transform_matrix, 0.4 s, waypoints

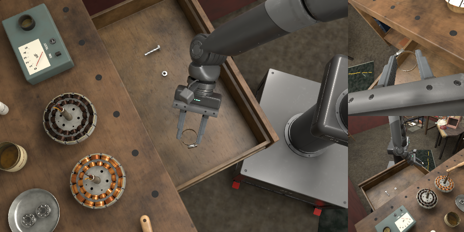R 297 -461 216, 80 6 -59, 7 -100 -1, 40. Camera 492 -436 1132, -25 -8 -97, -31 95 0
matrix: 0.592 0.073 0.803 0.297 0.036 -0.997 0.064 -0.461 0.805 -0.009 -0.593 0.216; gripper: 0.040

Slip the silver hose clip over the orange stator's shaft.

matrix: 0.558 -0.334 0.760 0.372 -0.202 -0.943 -0.266 -0.550 0.805 -0.005 -0.593 0.315; gripper: 0.001
